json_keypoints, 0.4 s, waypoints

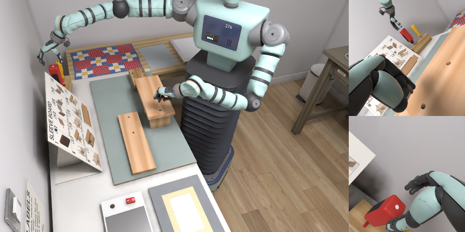R 559 -632 1113, 0 0 -100, 71 -71 0, 65, tips 13 0 105, 18 78 105, 3 78 105. L 424 -112 1029, 4 -34 -94, -38 86 -33, 0, tips 18 -37 68, 14 -40 104, 5 -37 62. Base. Camera 1214 400 1867, -62 -34 -70, -52 85 5
{"right": {"points": [558.9, -632.3, 1233.3, 528.8, -602.3, 1113.2, 589.0, -662.6, 1113.3], "thumb": [12.9, 0.4, 104.7], "index": [17.7, 78.0, 105.3], "middle": [3.2, 78.3, 104.8]}, "left": {"points": [418.4, -70.6, 1141.7, 419.8, -103.0, 1025.8, 427.4, -120.3, 1032.4], "thumb": [18.1, -37.1, 67.7], "index": [14.5, -39.9, 104.5], "middle": [4.8, -36.9, 62.4]}, "base": [0.0, 0.0, 0.000]}

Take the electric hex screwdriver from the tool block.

{"right": {"points": [559.2, -633.9, 1225.2, 528.6, -604.1, 1105.2, 588.8, -664.4, 1105.2], "thumb": [12.9, 0.3, 103.9], "index": [18.1, 78.2, 105.5], "middle": [3.3, 78.5, 104.8]}, "left": {"points": [418.4, -70.5, 1141.7, 419.8, -102.9, 1025.7, 427.4, -120.2, 1032.4], "thumb": [18.0, -37.2, 67.7], "index": [14.7, -39.0, 104.1], "middle": [4.9, -36.9, 62.3]}}
